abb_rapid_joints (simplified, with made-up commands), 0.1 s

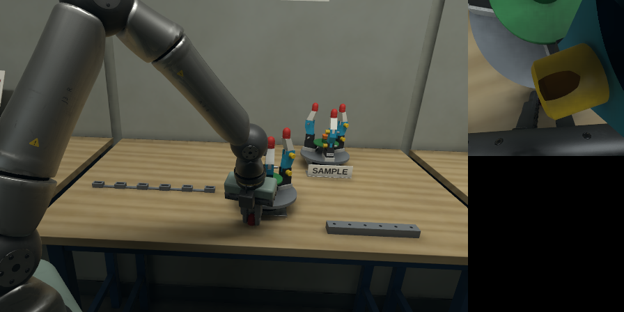R joints -19 27 -27 116 43 33 -70, 543 2 19, 24 14 -96, 51 -86 0, 19. Torso joints 461. Base. Camera 19 -498 465, 63 68 -37, 74 -67 3
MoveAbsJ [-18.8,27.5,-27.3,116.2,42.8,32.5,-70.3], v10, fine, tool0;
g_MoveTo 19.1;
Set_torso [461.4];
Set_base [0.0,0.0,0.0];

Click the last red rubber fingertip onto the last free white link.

MoveAbsJ [-20.7,25.1,-29.5,115.4,39.3,35.2,-66.8], v100, fine, tool0;
g_MoveTo 0.0;
